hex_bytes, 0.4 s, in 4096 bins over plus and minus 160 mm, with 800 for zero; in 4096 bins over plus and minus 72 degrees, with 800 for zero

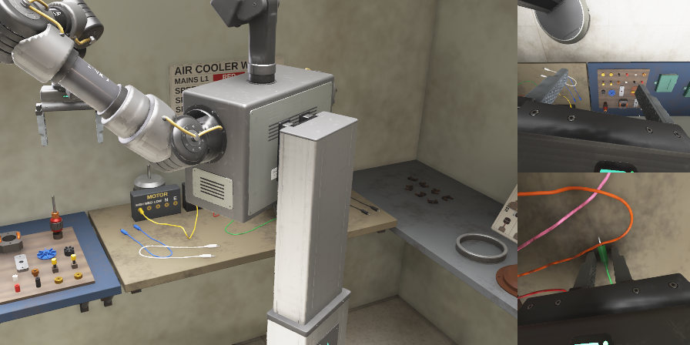R 99 950 1865, 18 98 12, 55 0 -83, 26. L -415 463 1268, 0 100 0, -97 0 -22, 110. Base. Camera 969, 1 39 92, 100 -2 0

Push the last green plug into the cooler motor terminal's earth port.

7F07FF82E7FC803800EDE800800800800800800000800800800
